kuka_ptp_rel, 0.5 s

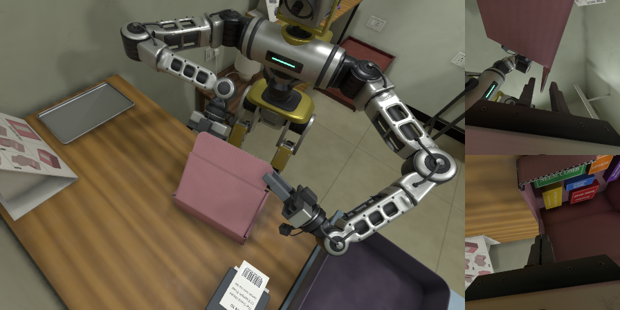R joints 92 35 -98 131 -139 90 100, 445 -92 938, 72 0 -70, 2 100 2, 2. L joints 82 52 -105 83 21 78 25, 440 122 1024, -20 -94 28, 82 0 58, 30. Torso joints 356. Base. Camera 753 133 1500, -54 -20 -82, -48 87 11

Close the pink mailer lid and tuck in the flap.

R: PTP_REL {A1 -0.02, A2 -0.05, A3 -0.03, A4 0.00, A5 -0.14, A6 -0.04, A7 -0.03}
R: GRIP(31.6)
L: PTP_REL {A1 0.04, A2 0.08, A3 0.02, A4 0.16, A5 -0.02, A6 -0.09, A7 -0.03}
L: GRIP(0.0)
